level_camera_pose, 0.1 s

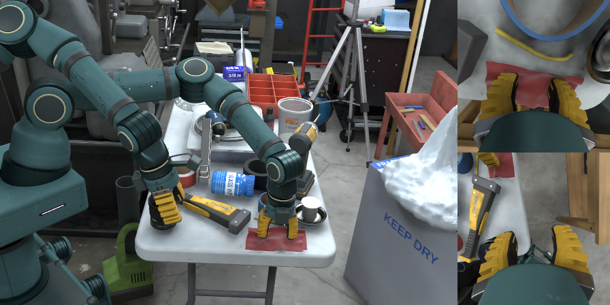R -92 616 806, 34 94 0, -1 0 -100, 54. L 154 758 903, 0 100 0, 100 0 -1, 48. Camera 772, 2 51 86, 100 -4 0
R477654451534594500499500400054 L539690476500600500600500499048

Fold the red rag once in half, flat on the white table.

R477654451534594500499500400052 L539688476500600500600500499059
